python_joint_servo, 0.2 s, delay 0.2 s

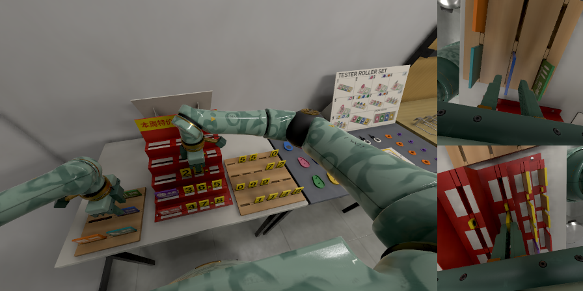R joints 78 13 -85 92 -142 112 131, 431 -9 143, 0 0 -100, -100 0 0, 4. L joints 58 60 -77 116 96 -98 -4, 377 278 71, 0 1 -100, 100 0 0, 30. Torso joints 418. Base. Camera 118 -17 592, 66 -15 -74, -22 -98 0
right.servo_j([1.356, 0.230, -1.488, 1.601, -2.476, 1.948, 2.290])
right.gripper.move(0.004)
left.servo_j([1.014, 1.041, -1.347, 2.020, 1.670, -1.708, -0.072])
left.gripper.move(0.030)
torso.move(0.418)
base.move(0.000, 0.000, 0.000)

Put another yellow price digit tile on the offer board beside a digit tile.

right.servo_j([1.354, 0.230, -1.489, 1.600, -2.479, 1.944, 2.293])
right.gripper.move(0.019)
left.servo_j([1.014, 1.041, -1.347, 2.019, 1.670, -1.707, -0.073])
